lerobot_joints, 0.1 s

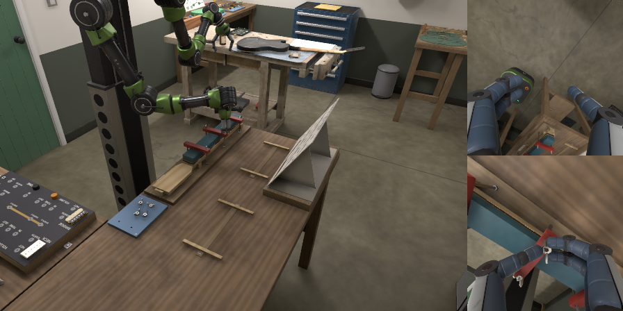R joints -31 16 83 47 -103 90, 436 104 977, -7 9 -99, 64 -76 -12, 4, tips 0 -12 129, 12 10 130, -12 10 131. L joints 98 19 111 39 -108 131, 79 701 1147, 0 0 -100, 87 50 0, 71, tips 0 45 145, 12 -43 146, -12 -44 146. Torso joints 782. Base. Camera 1129 -1088 1787, -39 72 -57, 88 48 2
{"right_j1.pos": -30.8, "right_j2.pos": 16.2, "right_j3.pos": 82.8, "right_j4.pos": 47.5, "right_j5.pos": -102.7, "right_j6.pos": 90.0, "right_grip.pos": 3, "right_thumb_x.pos": 0.0, "right_thumb_y.pos": -11.5, "right_thumb_z.pos": 129.4, "right_index_x.pos": 11.5, "right_index_y.pos": 9.9, "right_index_z.pos": 130.4, "right_middle_x.pos": -11.5, "right_middle_y.pos": 10.0, "right_middle_z.pos": 130.7, "left_j1.pos": 98.2, "left_j2.pos": 19.1, "left_j3.pos": 110.6, "left_j4.pos": 38.8, "left_j5.pos": -107.7, "left_j6.pos": 131.2, "left_grip.pos": 57, "left_thumb_x.pos": 0.0, "left_thumb_y.pos": 45.1, "left_thumb_z.pos": 145.4, "left_index_x.pos": 11.5, "left_index_y.pos": -43.1, "left_index_z.pos": 146.2, "left_middle_x.pos": -11.5, "left_middle_y.pos": -43.8, "left_middle_z.pos": 146.3, "t1.pos": 781.7, "forward.pos": 0.0, "left.pos": 0.0, "turn_left.pos": 0.0}

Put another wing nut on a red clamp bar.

{"right_j1.pos": -30.9, "right_j2.pos": 16.3, "right_j3.pos": 82.4, "right_j4.pos": 47.4, "right_j5.pos": -102.5, "right_j6.pos": 89.8, "right_grip.pos": 0, "right_thumb_x.pos": 0.0, "right_thumb_y.pos": -8.1, "right_thumb_z.pos": 127.8, "right_index_x.pos": 11.5, "right_index_y.pos": 6.5, "right_index_z.pos": 128.6, "right_middle_x.pos": -11.5, "right_middle_y.pos": 5.8, "right_middle_z.pos": 129.3, "left_j1.pos": 98.2, "left_j2.pos": 19.1, "left_j3.pos": 110.6, "left_j4.pos": 38.8, "left_j5.pos": -107.7, "left_j6.pos": 131.2, "left_grip.pos": 57, "left_thumb_x.pos": 0.0, "left_thumb_y.pos": 45.6, "left_thumb_z.pos": 144.9, "left_index_x.pos": 11.5, "left_index_y.pos": -43.5, "left_index_z.pos": 146.2, "left_middle_x.pos": -11.5, "left_middle_y.pos": -43.4, "left_middle_z.pos": 146.2, "t1.pos": 781.7, "forward.pos": 0.1, "left.pos": 0.0, "turn_left.pos": 0.0}
